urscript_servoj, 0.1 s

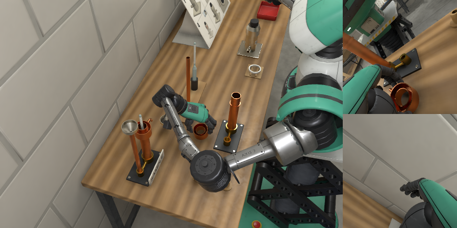R joints 97 44 -47 92 -116 104 -146, 565 -237 371, 0 0 -100, 100 0 0, 96, tips 15 -12 123, 21 106 124, 4 106 125, -13 107 122, -28 104 102. L joints 71 37 -73 91 112 -103 -111, 384 104 28, -10 -12 -99, 96 25 -13, 51, tips 15 -13 124, 24 -80 125, 7 -79 125, -10 -41 64, -21 -39 58. Torso joints 230. Camera 185 830 1009, 26 -59 -76, -94 -35 -5
servoj([1.6988, 0.7742, -0.8199, 1.5983, -2.0299, 1.8125, -2.5499]) # right
rq_move(0) # right
set_thumb([0.015, -0.012, 0.123]) # right
set_index([0.021, 0.106, 0.124]) # right
set_middle([0.004, 0.106, 0.125]) # right
set_ring([-0.013, 0.107, 0.122]) # right
set_little([-0.028, 0.104, 0.102]) # right
servoj([1.2401, 0.6456, -1.2813, 1.5799, 1.9481, -1.7980, -1.9455]) # left
rq_move(119) # left
set_thumb([0.015, -0.013, 0.124]) # left
set_index([0.024, -0.080, 0.125]) # left
set_middle([0.007, -0.079, 0.125]) # left
set_ring([-0.010, -0.041, 0.064]) # left
set_little([-0.021, -0.039, 0.058]) # left
set_torso([0.230])

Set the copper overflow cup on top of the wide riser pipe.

servoj([1.2399, 0.6458, -1.2813, 1.5813, 1.9483, -1.7976, -1.9447]) # left
rq_move(161) # left
set_thumb([0.016, -0.025, 0.123]) # left
set_index([0.023, -0.073, 0.125]) # left
set_middle([0.007, -0.071, 0.124]) # left
set_ring([-0.010, -0.041, 0.061]) # left
set_little([-0.020, -0.040, 0.055]) # left
